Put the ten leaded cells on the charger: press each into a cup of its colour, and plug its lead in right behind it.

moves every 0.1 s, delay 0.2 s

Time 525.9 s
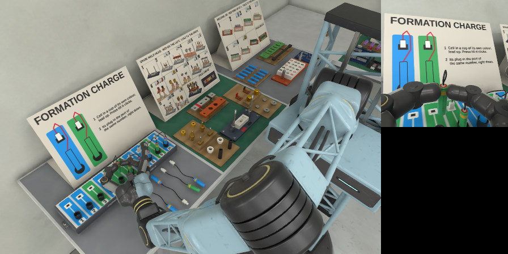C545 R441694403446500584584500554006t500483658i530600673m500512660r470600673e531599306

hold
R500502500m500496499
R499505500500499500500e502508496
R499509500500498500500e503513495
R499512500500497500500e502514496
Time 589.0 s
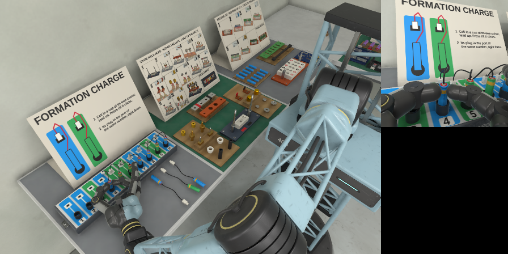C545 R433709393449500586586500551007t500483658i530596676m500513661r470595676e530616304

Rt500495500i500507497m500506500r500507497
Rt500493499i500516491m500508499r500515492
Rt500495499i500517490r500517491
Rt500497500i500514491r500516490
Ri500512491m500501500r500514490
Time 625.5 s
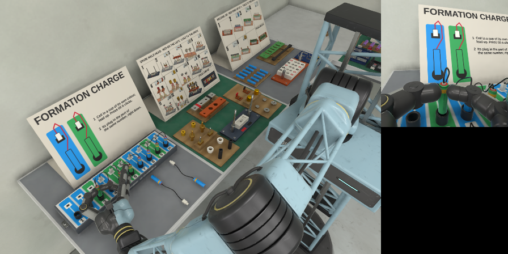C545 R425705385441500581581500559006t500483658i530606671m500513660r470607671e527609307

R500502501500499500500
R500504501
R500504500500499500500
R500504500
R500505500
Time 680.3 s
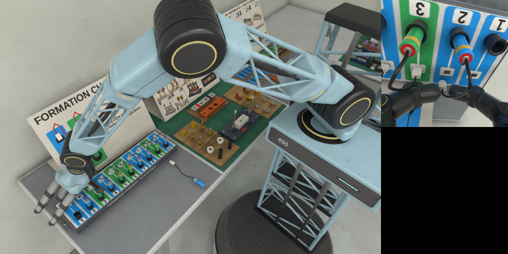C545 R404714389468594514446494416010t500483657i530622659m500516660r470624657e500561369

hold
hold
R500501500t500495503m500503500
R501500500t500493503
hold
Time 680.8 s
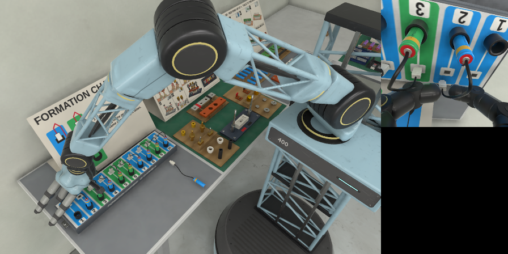C545 R404714389468594514446495416010t500483657i530622659m500516660r470624657e500561369

R500501501t500494502
hold
R500501501
R500501501t500499501
Rt500503499
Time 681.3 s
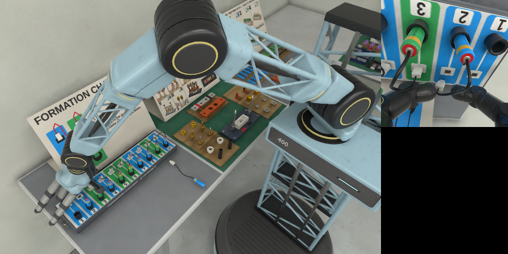C545 R404714389468594514446495416020t500476659i530622659m500519660r470624657e500561369

hold
hold
Rt500502499
hold
hold
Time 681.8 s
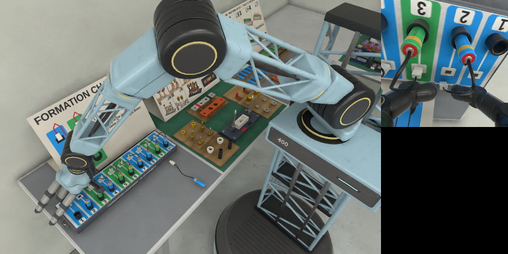C545 R404714389468594514446495416018t500478659i530622659m500519660r470624657e500561369

R500500500502501503500
R501500499503501506500
R501501498504500507500
R500500500505500507500
R500501500504500507500
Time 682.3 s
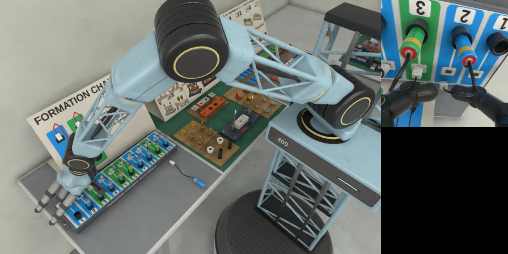C545 R404714389463592517446494416017t500478658i530622659m500519660r470624657e502562364

R500500498503499507500
hold
hold
R500500500501500500500
hold
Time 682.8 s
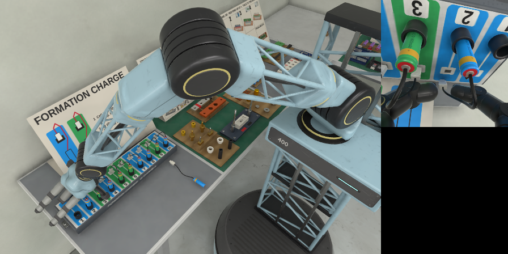C545 R404714389455587521447493415017t500479658i530622659m500519660r470624657e504564357

hold
hold
R501501501
R501502500
hold
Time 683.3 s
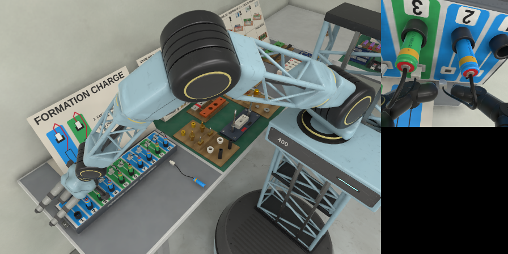C545 R404714390455587522447494415017t500479658i530622659m500519660r470624657e505564356

hold
hold
Rt500503500i500502498m500496500
Rt500505500m500495500
Rm500495500
Rt500504500m500495500
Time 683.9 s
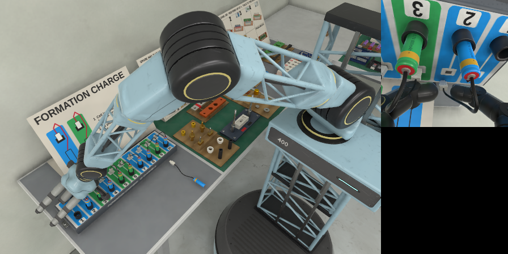C545 R404715390455587522447494415012t500480658i530622660m500516660r470624657e505564355

Rt500504500m500495500
Rt500504500m500495500
Rt500504500m500495500
Rt500501499m500496498r500499501
Rt500504497i500499501m500493496r500494505
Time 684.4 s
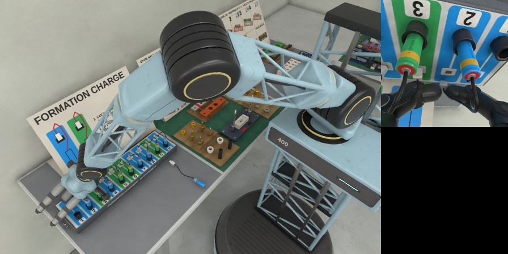C545 R404715390455587522447494415004t500484659i530621660m500512661r470624657e505564356

Ri500495504m500493496r500493506
Ri500493505r500492506
Ri500493505r500492506
Ri500493505r500492506
Ri500492505r500492505
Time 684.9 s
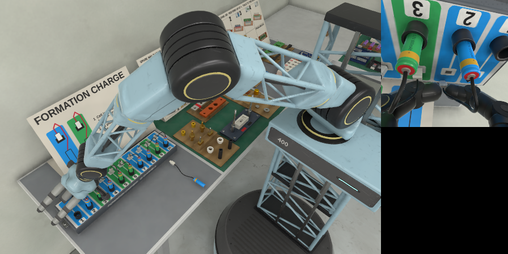C545 R404715390455587522447494415004t500484659i530614665m500511661r470616664e505564356

Ri500492505r500492505
Ri500494504r500492505
R500499500i500494503r500492504
R500498500499501499500
R501498500498501498500
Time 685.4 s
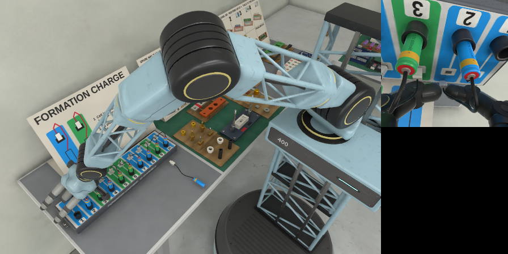C545 R404715390455587522447494415004t500484659i530605672m500511661r470604672e505564356

R501497499497501495500i500498501
R500497498495501492500
R500497498493502490500
R500497499491503488500
R500497498490503487500e487498538
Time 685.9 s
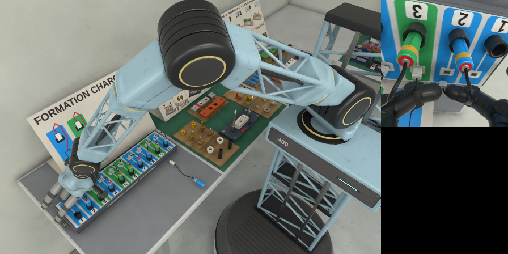C545 R404714389465592516445494417004t500484659i530600674m500511661r470600673e502561365

R499497498489503486500e486503537
R500498497489502486500
R500499498489502486500
R500499499490503487500
R500500499491503488500
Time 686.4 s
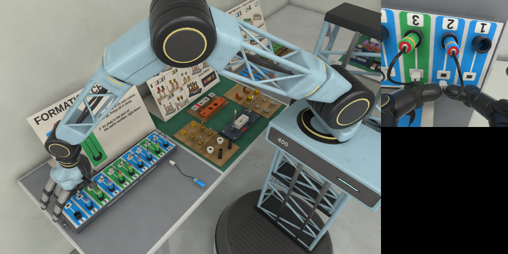C545 R405713387488599500439493421004t500484659i530600674m500511661r470600673e495563383

R500501499493502491500
R500501499495501494500
R500501499497501496500
R500502500
R500502500499500499500
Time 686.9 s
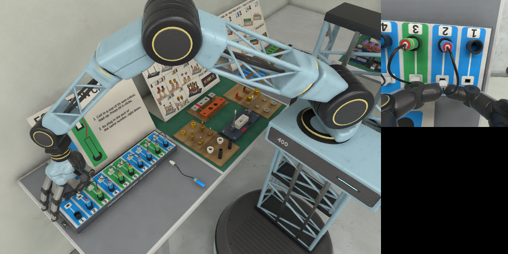C545 R405713386503599490436494424003t500484658i530600674m500511661r470600673e491569391

hold
hold
hold
R500501500
hold
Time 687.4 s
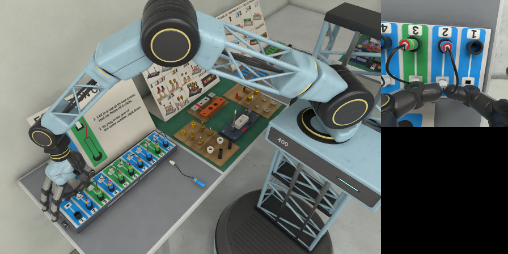C545 R405713386504599489436494424003t500484658i530600674m500511661r470600673e490569392

R500502500
R500502500
hold
hold
Rt500505498m500492496r500501500
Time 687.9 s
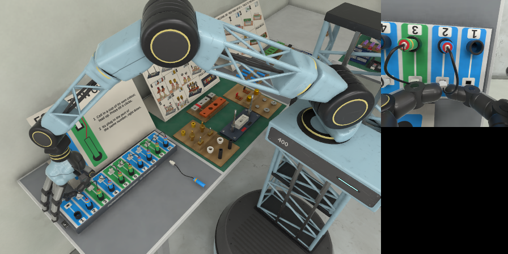C545 R405714386504599489436494424003t500484658i530600674m500511661r470600673e490570392

Rt500507496m500489493
R500502500t500508495i500498501m500487492r500498501
R500503500i500496502r500496502
R500503500i500496502r500495502
R500503500i500496502r500496502
hold
R500503500
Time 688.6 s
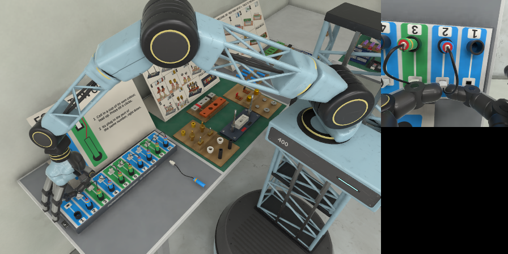C545 R405714386504599489436494424003t500484658i530596676m500511661r470596675e490570392

hold
hold
R500503500501500501500
R500504500
R501505500502500501500
R501506500502500502500
